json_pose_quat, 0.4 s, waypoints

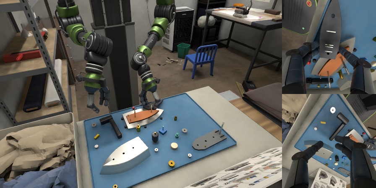R 419 -202 982, 1 0 -100, -75 67 0, 29, tips 0 -23 145, 12 23 147, -12 23 147. L 328 53 831, 20 -5 -98, 91 38 16, 52, tips 0 35 145, 12 -33 146, -12 -34 147. Base. Camera 975 -220 1419, -76 26 -59, 36 93 -4
{"right": {"position": [0.419, -0.202, 0.982], "rotation": [0.003, -0.409, 0.913, -0.001], "gripper": 0.029, "thumb": [0.000, -0.023, 0.145], "index": [0.012, 0.023, 0.147], "middle": [-0.012, 0.023, 0.147]}, "left": {"position": [0.328, 0.053, 0.831], "rotation": [0.097, 0.554, 0.826, 0.032], "gripper": 0.052, "thumb": [0.000, 0.035, 0.145], "index": [0.012, -0.033, 0.146], "middle": [-0.012, -0.034, 0.147]}, "base": [0.000, 0.000, 0.000]}

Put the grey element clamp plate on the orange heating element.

{"right": {"gripper": 0.030, "thumb": [0.000, -0.024, 0.145], "index": [0.012, 0.023, 0.146], "middle": [-0.012, 0.023, 0.146]}, "left": {"position": [0.328, 0.054, 0.828], "gripper": 0.043, "thumb": [0.000, 0.030, 0.145], "index": [0.012, -0.029, 0.146], "middle": [-0.012, -0.029, 0.147]}}
